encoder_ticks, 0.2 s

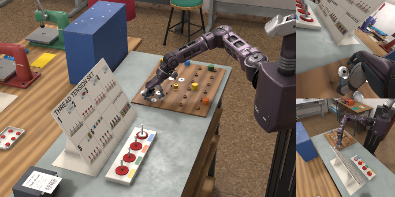R joints 75 93 -94 98 98 -33 4, 428 -429 15, 0 21 -98, 100 -2 0, 28, tips 13 11 91, 13 67 91, 5 36 62, -9 34 55, -18 33 50. Torso joints 610. Base. Camera 834 1130 1127, -19 -80 -57, -97 25 -2
2899,3103,976,3167,3159,1672,2099,28,13,11,91,13,67,91,5,36,62,-9,34,55,-18,33,50,610,0,0,2048

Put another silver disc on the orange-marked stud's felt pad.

2890,3099,969,3164,3157,1691,2098,28,13,11,91,13,67,91,5,36,62,-9,34,55,-18,33,50,610,0,0,2048
